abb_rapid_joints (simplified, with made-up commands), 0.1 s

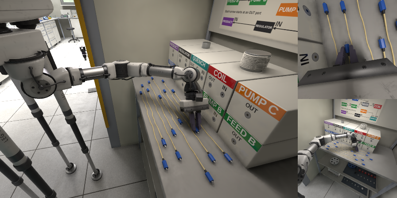R joints -57 84 81 75 -105 -75 47, 871 106 19, 24 -47 -85, -89 -46 0, 14. Torso joints 625. Base. Camera 787 -355 454, -22 80 -56, 97 26 0
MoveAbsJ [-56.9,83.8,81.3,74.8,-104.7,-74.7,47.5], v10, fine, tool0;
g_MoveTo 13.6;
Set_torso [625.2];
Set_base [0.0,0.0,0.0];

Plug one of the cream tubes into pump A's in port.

MoveAbsJ [-57.9,85.0,80.1,76.0,-104.9,-75.5,45.2], v100, fine, tool0;
g_MoveTo 0.2;
Set_base [-0.2,0.0,0.0];
